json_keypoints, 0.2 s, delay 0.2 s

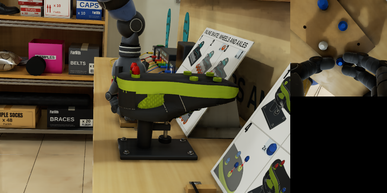R 575 50 19, 2 -1 -100, 68 -74 2, 14, tips 0 -19 159, 15 18 160, -15 17 160. Base. Camera 473 -968 359, 14 96 -26, 99 -13 7
{"arm": {"points": [573.1, 51.7, 139.1, 563.5, 62.4, 18.7, 586.3, 37.5, 19.4], "thumb": [0.0, -18.9, 158.7], "index": [15.2, 17.6, 160.3], "middle": [-15.2, 17.2, 160.4]}, "base": [0.0, 0.0, 0.000]}

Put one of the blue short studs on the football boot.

{"arm": {"points": [573.2, 51.5, 136.8, 563.5, 62.4, 16.5, 586.5, 37.3, 17.2], "thumb": [0.0, -18.6, 158.7], "index": [15.2, 17.2, 160.7], "middle": [-15.2, 17.4, 160.4]}}
